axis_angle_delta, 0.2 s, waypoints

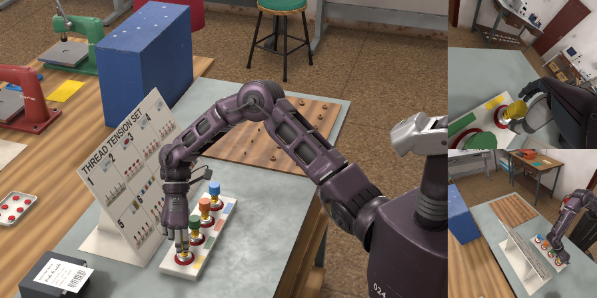R 325 -470 85, 0 0 -100, 54 84 0, 45, tips 13 10 105, 20 68 106, 5 68 106, -8 34 55, -18 33 50. Base. Camera 860 538 1127, -45 -69 -57, -83 56 -2

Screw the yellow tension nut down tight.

position: 0.0 0.0 -0.1; rotation: -0.01 0.02 1.00 26.0; gripper: 3.7; thumb: 0.0 0.6 0.0; index: 0.0 -0.6 0.0; middle: 0.0 -0.6 0.0; little: 0.0 -0.1 0.1
base: 0.0 0.0 0.0
